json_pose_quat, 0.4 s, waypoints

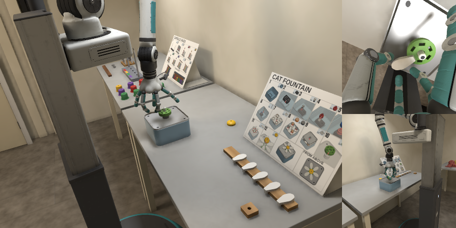R 281 119 145, -6 6 -100, -56 -83 -2, 48, tips 0 -31 147, 112 -36 130, 19 27 147, -20 27 147, -86 -28 147. Base. Camera -122 -983 686, 36 82 -45, 87 -46 -14
{"arm": {"position": [0.281, 0.119, 0.145], "rotation": [0.022, -0.955, 0.293, 0.037], "gripper": 0.048, "thumb": [0.000, -0.031, 0.147], "index": [0.112, -0.036, 0.130], "middle": [0.019, 0.027, 0.147], "ring": [-0.020, 0.027, 0.147], "little": [-0.086, -0.028, 0.147]}, "base": [0.000, 0.000, 0.000]}

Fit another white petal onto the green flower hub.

{"arm": {"position": [0.285, 0.104, 0.179], "rotation": [0.003, -0.970, 0.242, 0.004], "ring": [-0.019, 0.027, 0.147]}}
